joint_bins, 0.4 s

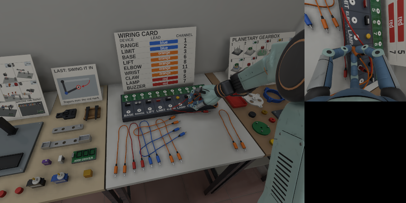R joints 26 21 105 62 49 -39, 521 -94 75, 44 45 -78, 82 -55 14, 12, tips 0 -19 147, 11 3 143, -12 3 144. Torso joints 146. Base. Camera 63 195 598, 68 -13 -72, -19 -98 0

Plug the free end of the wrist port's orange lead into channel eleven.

136 111 125 115 128 84 16 128 128 128 128 128 128 128 128 128 128 128 128 128
